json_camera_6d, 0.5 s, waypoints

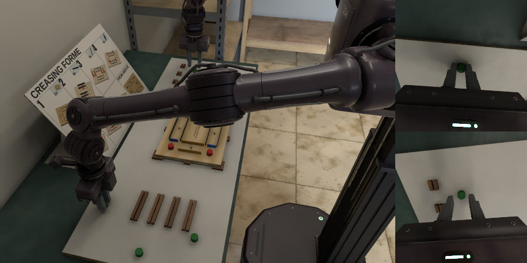R -12 -273 1300, 0 74 68, 97 15 -17, 30. L -244 183 836, 0 73 68, 22 -67 71, 17. Base. Camera 733, 0 -73 -68
{"right": {"position": [-0.012, -0.273, 1.300], "rotation": [0.224, -0.660, 0.717, 0.975, 0.150, -0.166], "gripper": 0.030}, "left": {"position": [-0.244, 0.183, 0.836], "rotation": [-0.975, -0.150, 0.163, 0.222, -0.665, 0.713], "gripper": 0.017}, "base": [0.000, 0.000, 0.000]}

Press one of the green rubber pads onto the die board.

{"right": {"position": [-0.012, -0.273, 1.300], "rotation": [0.224, -0.661, 0.716, 0.975, 0.150, -0.167], "gripper": 0.030}, "left": {"position": [-0.238, 0.157, 0.818], "rotation": [-0.975, -0.151, 0.162, 0.222, -0.665, 0.714], "gripper": 0.000}, "base": [0.000, 0.000, 0.000]}
